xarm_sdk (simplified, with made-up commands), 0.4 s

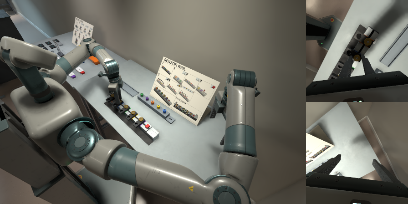R 525 -499 244, 0 0 -100, -65 -76 0, 128. L 404 112 78, 0 0 -100, 76 65 0, 35. Base. Camera 52 -587 814, 49 51 -71, 71 -70 -1
right.set_servo_cartesian([524.9, -499.1, 244.4, -179.9, 0.0, -40.8])
right.set_gripper_position(850)
left.set_servo_cartesian([404.4, 111.5, 77.8, -179.9, -0.2, 130.3])
left.set_gripper_position(231)
base.move(0.0, 0.0, 0.0)

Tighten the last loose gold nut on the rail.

right.set_servo_cartesian([525.0, -498.9, 244.3, -180.0, 0.0, -40.7])
left.set_servo_cartesian([404.5, 111.7, 78.3, -180.1, 0.1, 189.3])
base.move(-0.2, -0.2, 0.0)
